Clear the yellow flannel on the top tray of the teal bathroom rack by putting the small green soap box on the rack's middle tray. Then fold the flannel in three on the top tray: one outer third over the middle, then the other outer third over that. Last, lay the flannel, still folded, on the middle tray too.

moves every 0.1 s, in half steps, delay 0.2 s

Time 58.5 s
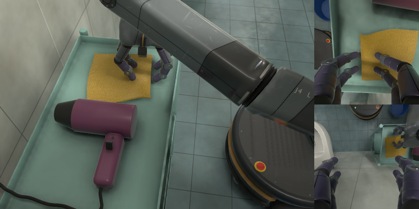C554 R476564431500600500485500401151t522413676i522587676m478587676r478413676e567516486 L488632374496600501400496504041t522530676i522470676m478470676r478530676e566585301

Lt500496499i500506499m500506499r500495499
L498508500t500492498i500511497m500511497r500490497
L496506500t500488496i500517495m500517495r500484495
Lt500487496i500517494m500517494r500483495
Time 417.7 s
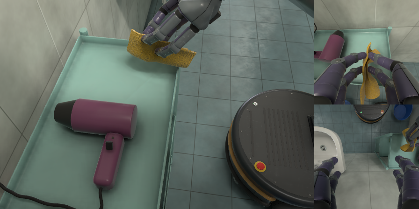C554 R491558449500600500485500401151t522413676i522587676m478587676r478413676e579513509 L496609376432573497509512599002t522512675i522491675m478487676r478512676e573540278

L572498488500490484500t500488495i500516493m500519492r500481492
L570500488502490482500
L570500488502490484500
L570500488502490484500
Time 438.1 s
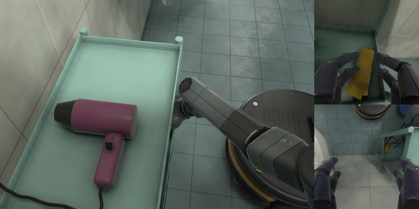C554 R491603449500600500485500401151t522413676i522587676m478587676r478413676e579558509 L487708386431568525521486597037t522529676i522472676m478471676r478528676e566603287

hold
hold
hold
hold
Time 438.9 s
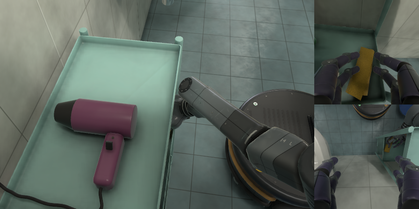C554 R491603449500600500485500401151t522413676i522587676m478587676r478413676e579558509 L487708386431568525521486597037t522529676i522472676m478471676r478528676e566603287

hold
hold
hold
hold
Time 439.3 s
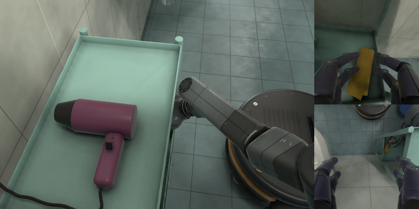C554 R491603449500600500485500401151t522413676i522587676m478587676r478413676e579558509 L487708386431568525521486597037t522529676i522472676m478471676r478528676e566603287

hold
hold
hold
hold
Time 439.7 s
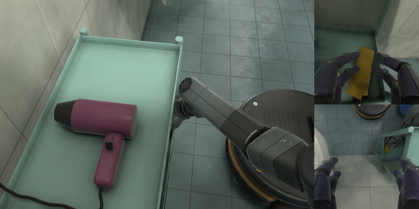C554 R491603449500600500485500401151t522413676i522587676m478587676r478413676e579558509 L487708386431568525521486597037t522529676i522472676m478471676r478528676e566603287

L514486494496500502500
L532472487492500502500
L548462483488500500500
L560462479488498498500
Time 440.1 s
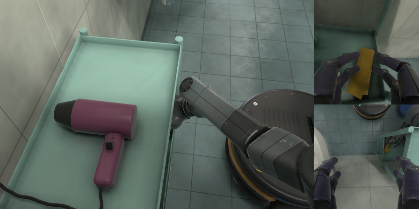C554 R491604449500600500485500401151t522413676i522587676m478587676r478413676e579558509 L488707386431568524521487597037t522529676i522472676m478471676r478528676e567603286

L574468480490498494500e525480475
L582476482492496490500e524480477
L586482484492494488500
L586484484492494488500t500504500i500495500m500496500r500505500
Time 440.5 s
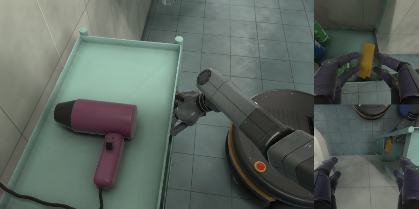C554 R491603449500600500485500401151t522413676i522587676m478587676r478413676e579558509 L501699381432571519521494598038t522529676i522472676m478471676r478528676e572599280

L586482484494494486500t500511500i500489500m500489500r500511500
L584482486494494486500
L578482488494492486500
L568482489496492486500i500497500r500503500
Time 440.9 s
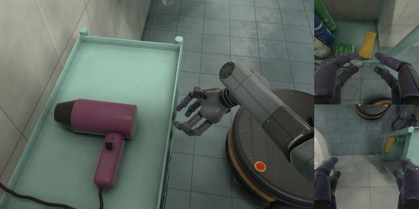C554 R491603449500600500485500401151t522413676i522587676m478587676r478413676e579558509 L520695377438577512516498599046t522533676i522468676m478468676r478532676e578597275

L552484491498492486500e510488490
L538488493498494490500
L520494496498496494500
hold
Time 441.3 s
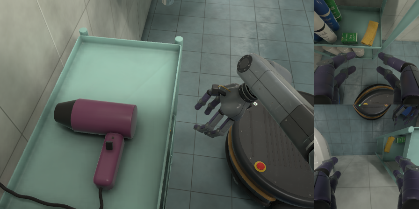C554 R491603449500600500485500401151t522413676i522587676m478587676r478413676e579558509 L535691374445583507511499599059t522540676i522461676m478460676r478539676e582595272

hold
hold
hold
hold
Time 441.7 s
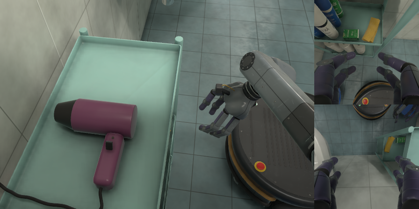C554 R491603449500600500485500401151t522413676i522587676m478587676r478413676e579558509 L538691374447585505509500600059t522540676i522461676m478460676r478539676e583595272

hold
hold
hold
hold
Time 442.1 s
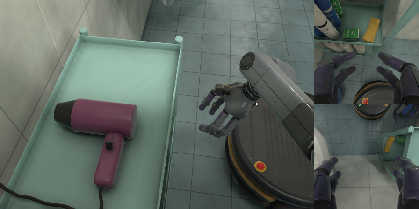C554 R491603449500600500485500401151t522413676i522587676m478587676r478413676e579558509 L538691374447585505509500600059t522540676i522461676m478460676r478539676e583595272

hold
hold
hold
hold
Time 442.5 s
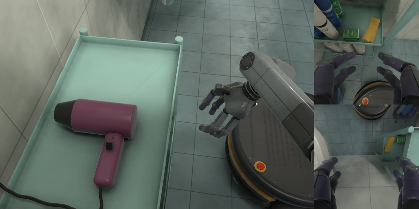C554 R491603449500600500485500401151t522413676i522587676m478587676r478413676e579558509 L538691374447585505509500600059t522540676i522461676m478460676r478539676e583595272

hold
hold
hold
hold
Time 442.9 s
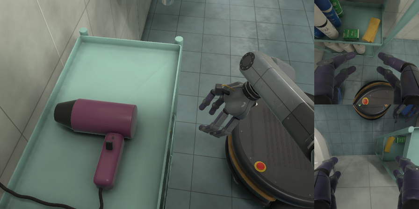C554 R491603449500600500485500401151t522413676i522587676m478587676r478413676e579558509 L538691374447585505509500600059t522540676i522461676m478460676r478539676e583595272

hold
hold
hold
hold
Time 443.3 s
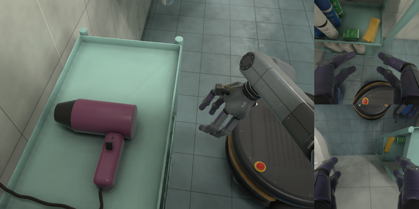C554 R491603449500600500485500401151t522413676i522587676m478587676r478413676e579558509 L538691374447585505509500600059t522540676i522461676m478460676r478539676e583595272

hold
hold
hold
hold
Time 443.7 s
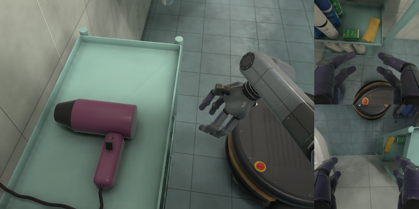C554 R491603449500600500485500401151t522413676i522587676m478587676r478413676e579558509 L538691374447585505509500600059t522540676i522461676m478460676r478539676e583595272

hold
hold
hold
hold
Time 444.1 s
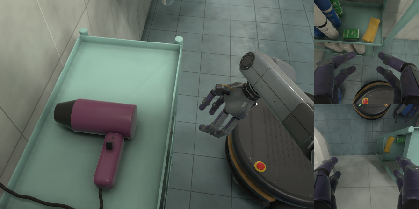C554 R491603449500600500485500401151t522413676i522587676m478587676r478413676e579558509 L538691374447585505509500600059t522540676i522461676m478460676r478539676e583595272

done
